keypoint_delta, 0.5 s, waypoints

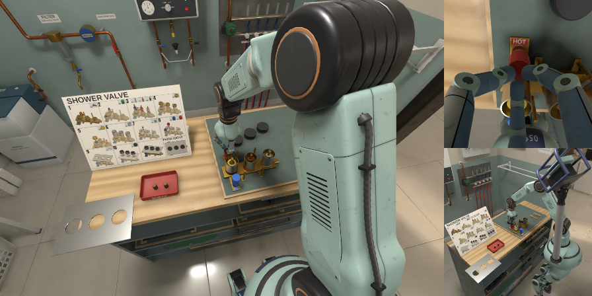R 22 567 453, 1 100 0, 97 -1 -23, 10, tips 0 -12 146, 11 7 147, -12 6 147. Base. Head -17 52. Camera 669, 0 78 62, 100 0 0

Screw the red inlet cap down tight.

R501501500511499473485500526t500500500i499499500m500500500 B500500500
